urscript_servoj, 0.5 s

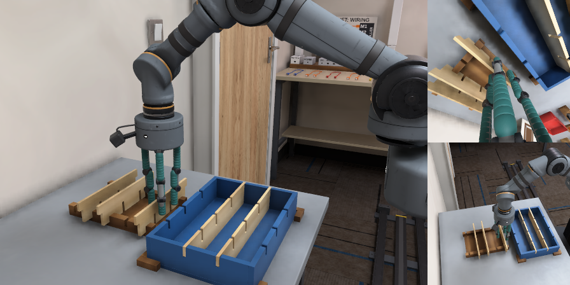R joints -57 53 54 78 -15 57 79, 596 163 49, 0 0 -100, -100 0 0, 42. Torso joints 713. Base. Camera 172 799 447, 40 -86 -32, -90 -43 0
servoj([-0.9901, 0.9216, 0.9397, 1.3530, -0.2624, 0.9915, 1.3735])
rq_move(172)
set_torso([0.713])
set_base([0.000, 0.000, 0.0000])

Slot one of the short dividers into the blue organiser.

servoj([-0.9924, 0.9217, 0.9395, 1.3537, -0.2639, 0.9904, 1.3777])
rq_move(255)
